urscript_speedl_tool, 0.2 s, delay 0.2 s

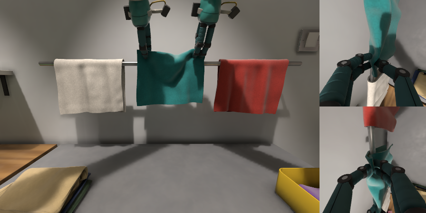R 131 -87 486, -5 84 54, -2 54 -84, 2, tips 0 -11 147, 12 7 148, -12 9 148. L -49 -84 485, 5 81 59, 1 59 -81, 1, tips 0 10 144, 12 -9 146, -12 -8 146. Base. Head 0 12. Camera 1089, 0 21 98, 100 0 0

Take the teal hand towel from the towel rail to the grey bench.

speedl(in_tool([-0.001, 0.072, -0.077, 0.14, -0.04, 0.02]), a=5) # right
rq_move(255) # right
set_thumb([0.000, 0.000, 0.000]) # right
set_index([0.000, 0.000, 0.000]) # right
set_middle([0.000, 0.000, 0.000]) # right
speedl(in_tool([-0.005, 0.067, -0.080, 0.03, 0.00, 0.00]), a=5) # left
rq_move(255) # left
set_thumb([0.000, 0.000, 0.000]) # left
set_index([0.000, 0.000, 0.000]) # left
set_middle([0.000, 0.007, -0.003]) # left
set_base([0.000, 0.000, 0.00])
set_head([0.00, 0.00])
